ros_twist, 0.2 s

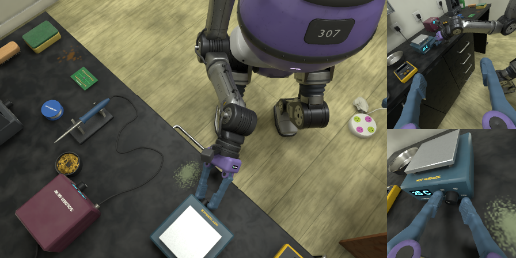R 566 -322 32, 80 -36 -48, -59 -59 -55, 32. L 444 86 194, 0 -92 -38, -100 1 -3, 100. Camera 723 -368 820, -40 2 -92, 1 100 1

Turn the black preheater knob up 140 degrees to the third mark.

right_twist: {linear: {x: 0.003, y: 0.003, z: 0.002}, angular: {x: -0.51, y: 0.51, z: 0.00}}
right_gripper: {position: 0.032}
left_twist: {linear: {x: 0.000, y: 0.000, z: 0.000}, angular: {x: 0.00, y: 0.00, z: 0.00}}
left_gripper: {position: 0.100}
